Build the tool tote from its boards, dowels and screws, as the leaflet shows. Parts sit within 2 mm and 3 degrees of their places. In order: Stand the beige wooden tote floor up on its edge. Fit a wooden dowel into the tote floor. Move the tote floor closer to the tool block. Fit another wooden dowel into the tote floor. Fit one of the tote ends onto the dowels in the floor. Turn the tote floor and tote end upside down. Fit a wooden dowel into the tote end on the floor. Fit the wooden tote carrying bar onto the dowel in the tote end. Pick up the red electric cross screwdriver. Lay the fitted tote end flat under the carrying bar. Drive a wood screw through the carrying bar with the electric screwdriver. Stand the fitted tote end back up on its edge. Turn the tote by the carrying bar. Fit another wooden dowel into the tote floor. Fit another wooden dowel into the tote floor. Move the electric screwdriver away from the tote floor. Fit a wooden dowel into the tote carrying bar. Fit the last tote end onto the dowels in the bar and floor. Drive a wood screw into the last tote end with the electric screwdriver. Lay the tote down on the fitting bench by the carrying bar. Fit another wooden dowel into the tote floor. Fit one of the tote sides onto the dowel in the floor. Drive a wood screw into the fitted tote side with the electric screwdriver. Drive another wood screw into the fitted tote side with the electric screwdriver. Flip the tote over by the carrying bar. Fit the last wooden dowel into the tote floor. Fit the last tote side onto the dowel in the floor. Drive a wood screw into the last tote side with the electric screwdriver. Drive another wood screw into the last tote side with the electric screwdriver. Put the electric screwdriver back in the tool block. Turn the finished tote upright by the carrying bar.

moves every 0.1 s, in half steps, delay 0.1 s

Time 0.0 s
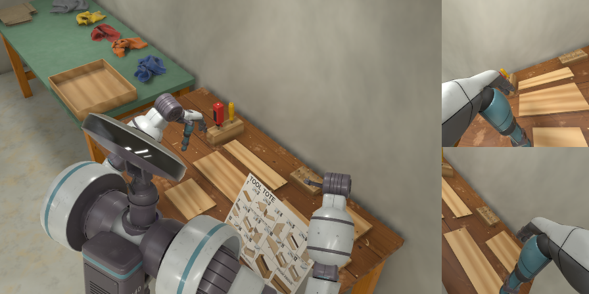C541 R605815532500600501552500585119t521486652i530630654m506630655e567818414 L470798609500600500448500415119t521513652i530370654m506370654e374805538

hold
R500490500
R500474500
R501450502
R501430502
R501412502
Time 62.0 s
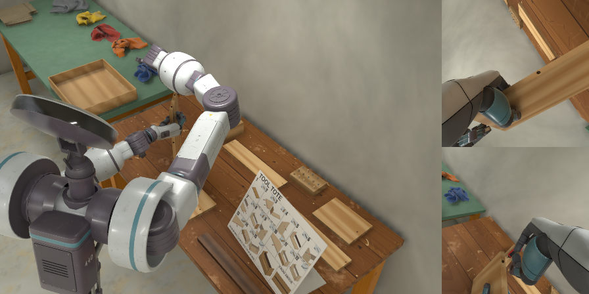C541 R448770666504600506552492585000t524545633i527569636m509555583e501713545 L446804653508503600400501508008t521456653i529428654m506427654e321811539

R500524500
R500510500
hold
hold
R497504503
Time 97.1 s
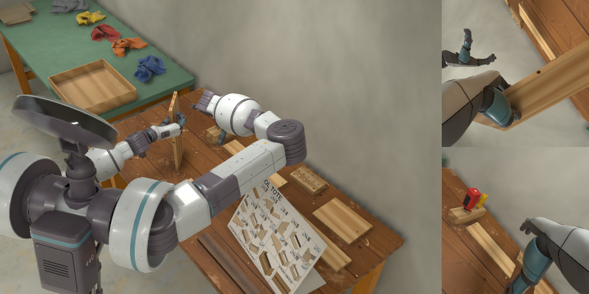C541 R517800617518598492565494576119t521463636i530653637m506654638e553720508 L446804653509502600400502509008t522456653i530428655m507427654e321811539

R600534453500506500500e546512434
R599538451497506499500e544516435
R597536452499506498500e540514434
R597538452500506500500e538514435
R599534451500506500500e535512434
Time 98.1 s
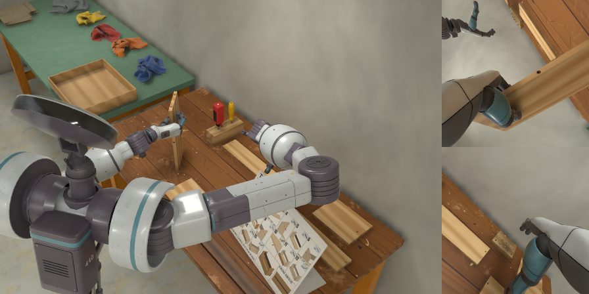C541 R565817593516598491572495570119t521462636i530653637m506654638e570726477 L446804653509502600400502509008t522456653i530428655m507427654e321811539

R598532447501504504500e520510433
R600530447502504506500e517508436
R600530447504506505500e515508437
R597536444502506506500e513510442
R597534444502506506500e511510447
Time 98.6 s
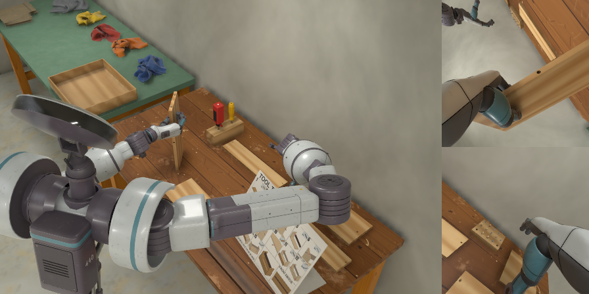C541 R592826578510599492575498566119t521462636i530653637m506654638e576729458 L446804653509502600400502509008t522456653i530428655m507427654e321811539

R600528447504506505500e507506450
R600530447504506505500e506508457
R594532449502504506500e504508464
R588536449501504504500e503510473
R575538460503504503500
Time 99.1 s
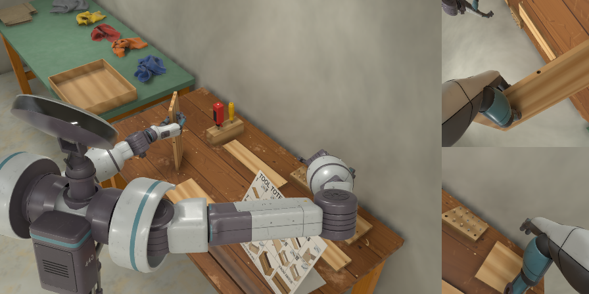C541 R614833566505600493578500563119t521462636i530653637m506654638e577731449 L446804653509502600400502509008t522456653i530428655m507427654e321811538

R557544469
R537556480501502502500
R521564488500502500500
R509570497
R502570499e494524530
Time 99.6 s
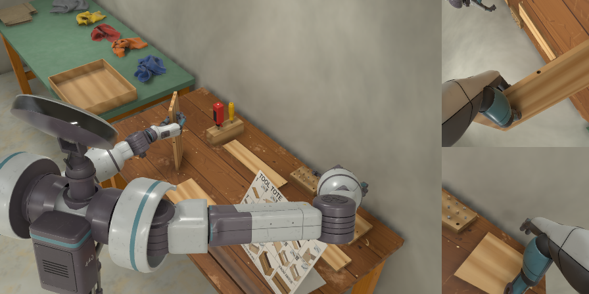C541 R626846560503600494579501561119t521462636i530653637m506654638e577735449 L446804653509502600400502509008t522456653i530428655m507427654e321811538

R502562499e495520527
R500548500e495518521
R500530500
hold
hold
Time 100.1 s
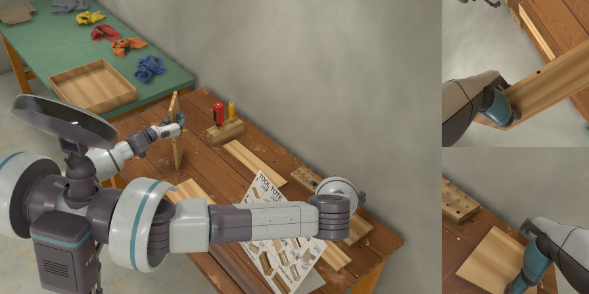C541 R626859560504600494579501561119t521462636i530653637m506654638e575740455 L446804653509502600400502509008t521456653i530428655m507427654e321811538

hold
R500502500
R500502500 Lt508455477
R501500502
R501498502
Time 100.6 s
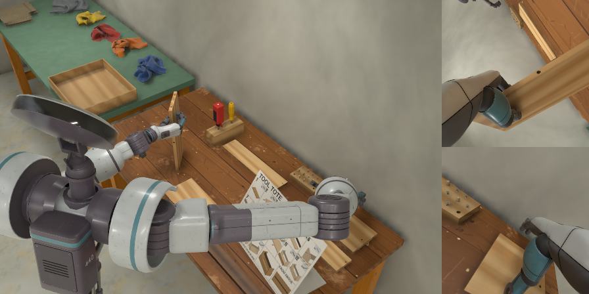C541 R626859560504600494579501561119t521462636i530653637m506654638e575740455 L446804653509502600400502509008t522456653i530428655m507427654e321811538

R501498502
hold
hold
R503498490
R504498477
R512496464502502499500
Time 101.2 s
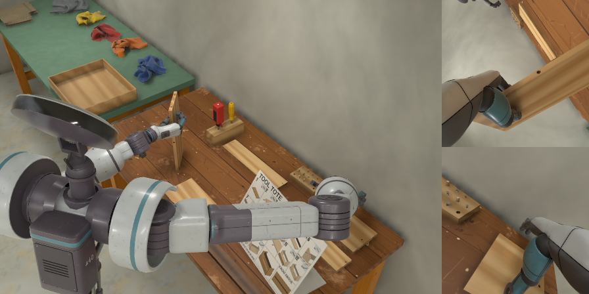C541 R626858559504600494579501561119t521462636i530653637m506654638e576740454 L446804653509502600400502509008t522456653i530428655m507427654e321811538

R517496460
R519500470
R513506484
R505508496
hold
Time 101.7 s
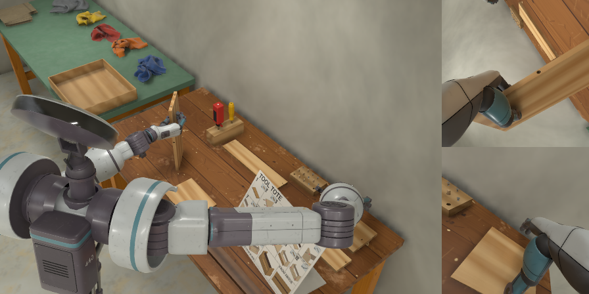C541 R630858551504600495580500560119t521462636i530653637m506654638e577739448 L446804653509502600400502509008t522456653i530428655m507427654e321811538

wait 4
R501500502
hold
hold
R500500500
hold
hold
R501504502
R501510502
R500514500
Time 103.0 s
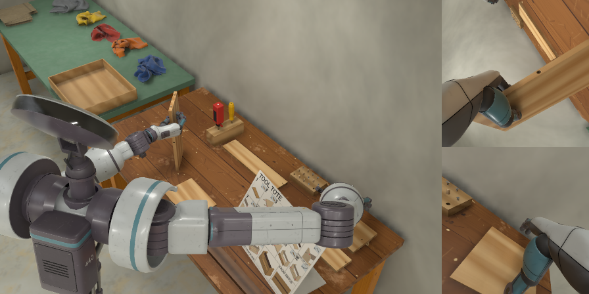C541 R630859552504600495580500560119t521462636i530653637m506654638e577739448 L446804653509502600400502509008t522456653i530428655m507427654e321811538

R500514500501500502500
R500512500
R501512502
R500512500
R500514500
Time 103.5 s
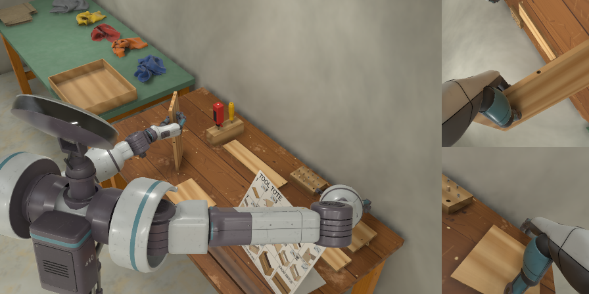C541 R630862552503600495580500560119t521462636i530653637m506654638e576741449 L446804653509502600400502509008t522456653i530428655m507427654e321811538

R500514500
R501512502
R499512503
R499512503e500500511
R500514500
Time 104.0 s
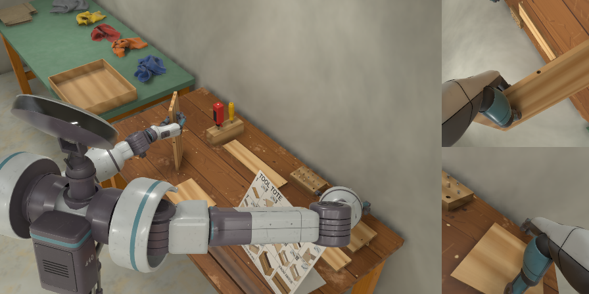C541 R630865552503600495580500560119t521462636i530653637m506654638e576743451 L446804653509502600400502509008t522456653i530428655m507427654e321811538

R502512499
R502512499
R501512502
R501512502
R498512501 Lt509455477
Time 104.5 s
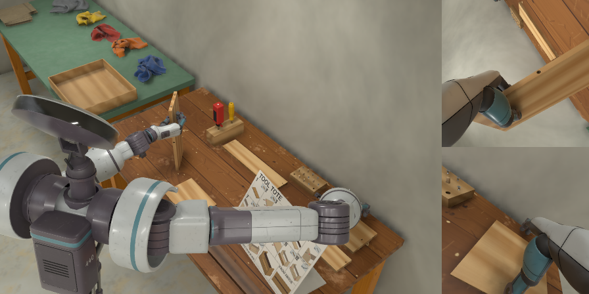C541 R630868552503600495580500560119t521462636i530653637m506654638e575744453 L446804653509502600400502509008t522456653i530428655m507427654e321811539

R498514501
R500514500
R500514500
hold
Rt501502501
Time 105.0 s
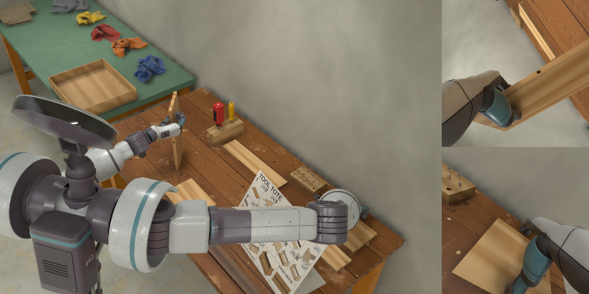C541 R629871552503600495580501560119t521460635i530653637m506654637e575745454 L446804653509502600400502509008t522456653i530428655m507427654e321811539

R503502501500500500500 L503500501
Rt501503502
hold
Rt501503502
Rt501503502
hold
R503502501501500497500t500502501i500498502m500498502
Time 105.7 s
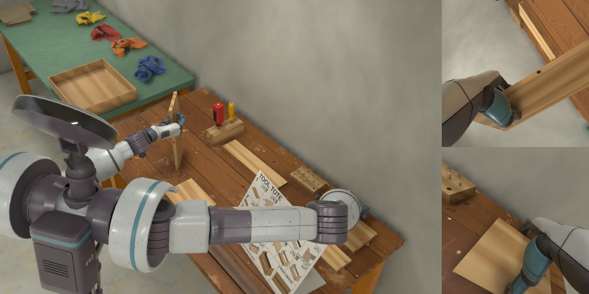C541 R629871552502600495580501560119t521461635i530653637m506654637e575745454 L446804653509503600400502509008t522456653i530428655m507427654e321811539

R503498501t500501501i500495505m500494505
R503494501i500491507m500491507
R503490501i500494505m500495505
R500490500i500494504m500495504
Rt500502502i500499500m500500499
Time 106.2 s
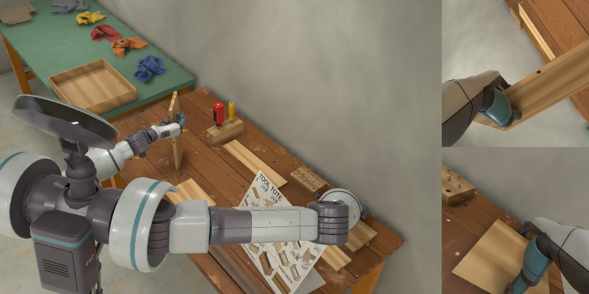C541 R630869552504600495580500560119t522462636i530646643m506647644e575745453 L446804653509503600400502509008t522456653i530428655m507427654e321811539

Rt500506505i500496501m500498500
Rt500501502i500499501m500498501
Rt500504503i500496504m500494505
Rt500498499i500493506m500491507
Ri500490507m500489508
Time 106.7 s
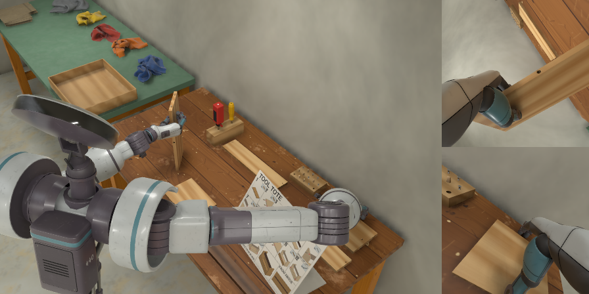C541 R630868552503600495580500560119t522466640i530642646m506643647e575744452 L446804653509503600400502509008t522456653i530428655m507427654e321811539

Rt500502501i500499500m500500499
Rt500510505i500498500m500498499
Rt500511506i500498500m500497499
Rt500507503i500497501m500497501
hold
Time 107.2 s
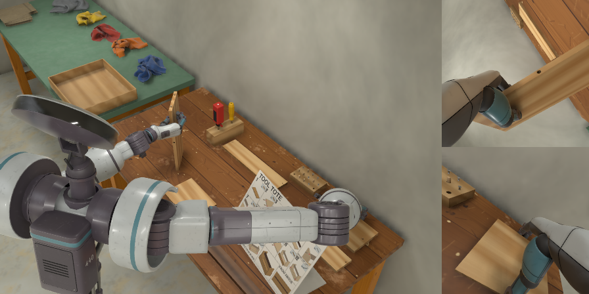C541 R630868552504600496580500560119t522472644i530639649m506640649e575744452 L446804653509503600400502509008t522456653i530428655m507427654e321811539

Ri499492502m500497501
Rt499502501i499491503
Rt499503501m500496501
hold
Rt499504502i500490504
Rt499504501i500488504m500495501
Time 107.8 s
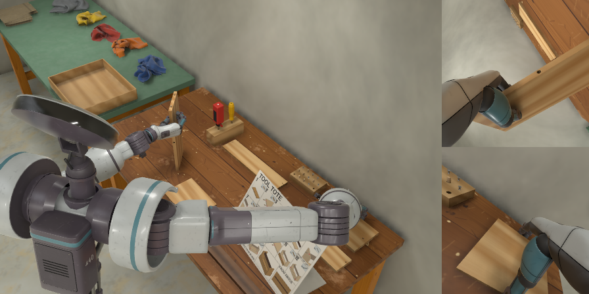C541 R630868552504600495580500560119t522473644i530639648m506640649e575744452 L446804653509503600400502509008t522456653i530428655m507427654e321811539

Rt499505502m500495502
Rt499506502i500487505m500494502
hold
Rt499507502i499485505
hold
Rt499509503i499484505m500493502
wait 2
R500502500
R500496500i500483505
R500488500
R500480500
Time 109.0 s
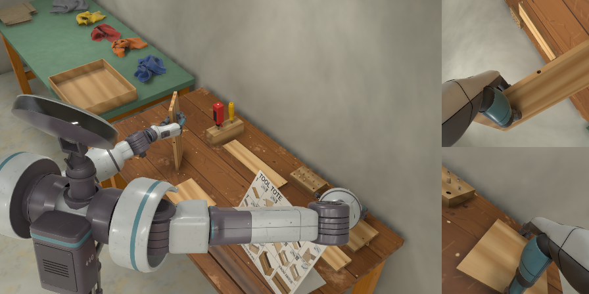C541 R630868552504600495580500560119t522473645i530638649m506639650e575744452 L446804653509503600400502509008t522456653i530428655m507427654e321811539

R500466500
R499454498t501515504i499491503m500495502
R494440506t501515505i499494503m500494503
R481438513500498500500t501514504i500497502m500494503
R462444524500494500500t500494501i500510498m500503501e504474488
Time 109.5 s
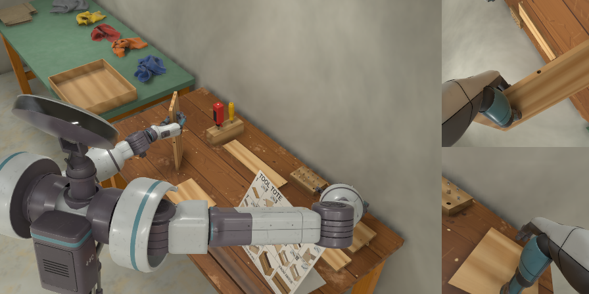C541 R629858552504600495580500560116t521489650i529622654m506630652e577740447 L446804653509503600400502509008t522456653i530428655m507427654e321811539

R469466520
Rt500490499
hold
hold
hold
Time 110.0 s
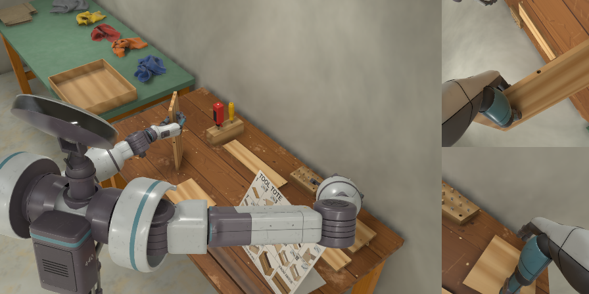C541 R624850556504600495578500562119t521484651i530632652m506633653e577736446 L446804653509503600400502509008t522456653i530428655m507427654e321811539

hold
hold
L500498500
hold
hold
hold
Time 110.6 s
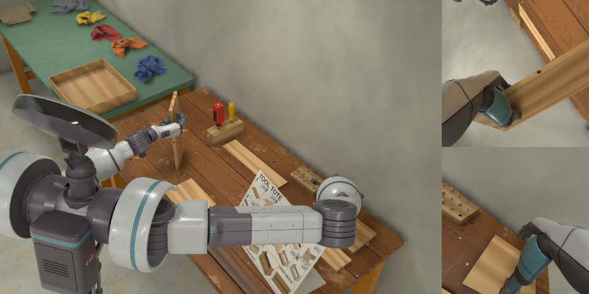C541 R624850556504600495578500562119t521484651i530632652m506633653e577736446 L446804653509503600400502509008t522456653i530428655m507427654e321811539

R502510495t500498498i500503498m500502498
R505520490t500494496i500506496m500506496
R506526487t500489494i500509494m500509494 L500500500
R507528489t502488493i500511493m500511493
R508530486t500489494i500511492m500511492
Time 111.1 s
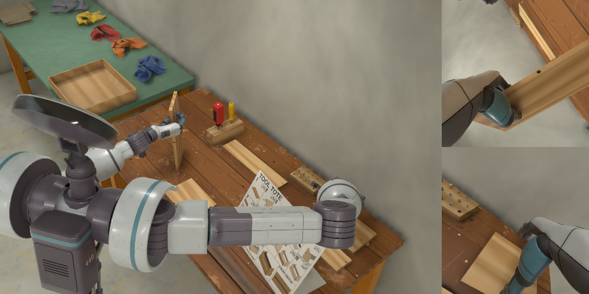C541 R625854554504600495578500562119t522476646i530638648m506639649e577737446 L446803653509503600400502509008t522456653i530428655m507427654e321811539

R508528486
R506528487t499496497
R506528487i500502499
R507524489
R505520492
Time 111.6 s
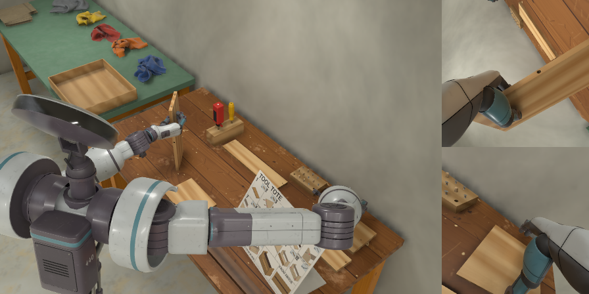C541 R627861551504600495578500562119t522467641i530648641m506649642e577740447 L446803653509503600400502509008t522456653i530428655m507427654e321811539

hold
hold
hold
hold
hold
hold
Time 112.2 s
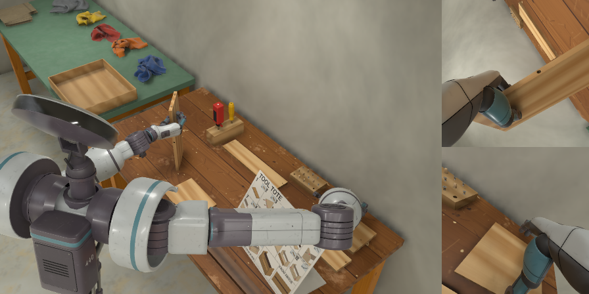C541 R628863550504600495578500562119t522467641i530648641m506649642e576741447 L446803653509503600400502509008t522456653i530428655m507427654e321811539

R501500497
hold
hold
hold
R500510500
R500520500
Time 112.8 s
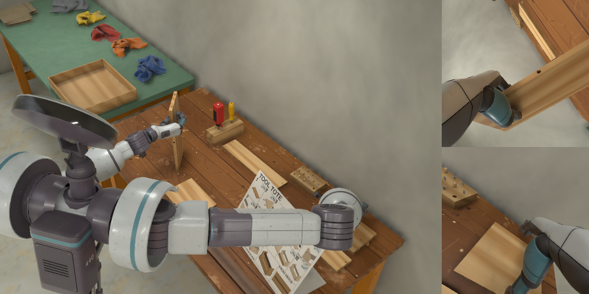C541 R628863550504600495578500562119t522467641i530648641m506649642e576742447 L446804653509503600400502509008t522456653i530428655m507427654e321811539

R499528503497500499500
R501526502e497508520
R501524502e496506518
R500520500
R498512501
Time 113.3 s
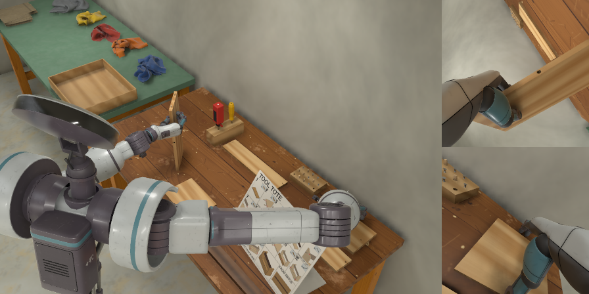C541 R628869550504600494578500562119t522467641i530648641m506649642e576744451 L446804653509503600400502509008t522456653i530428655m507427654e321811539

hold
Rt499501500
Rm500499501
Ri500498501
R499502498t501500500i500495504m500496504
R496498495
